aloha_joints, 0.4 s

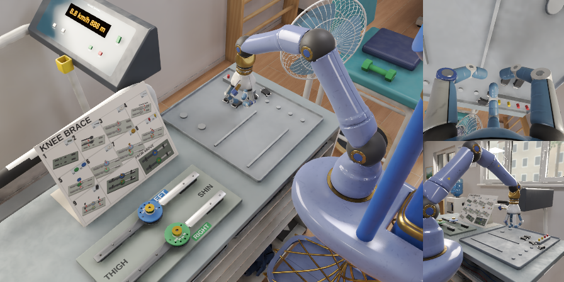R joints 0 35 -11 90 8 56 0, 565 -65 89, 0 0 -100, 97 -24 0, 24, tips 0 -20 133, 17 10 132, -17 10 133. Torso joints 539. Base. Camera -129 949 1138, 44 -53 -72, -76 -65 1
[-0.009, 0.619, -0.196, 1.564, 0.141, 0.975, 0.006, 0.17, 0.000, -0.020, 0.133, 0.017, 0.010, 0.132, -0.017, 0.010, 0.133, 0.539, 0.000, 0.000, 0.000]

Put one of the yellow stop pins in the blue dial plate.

[0.114, 0.721, -0.173, 1.408, 0.134, 1.027, -0.175, 0.17, 0.000, -0.020, 0.133, 0.017, 0.010, 0.132, -0.018, 0.010, 0.133, 0.539, 0.000, 0.000, 0.000]
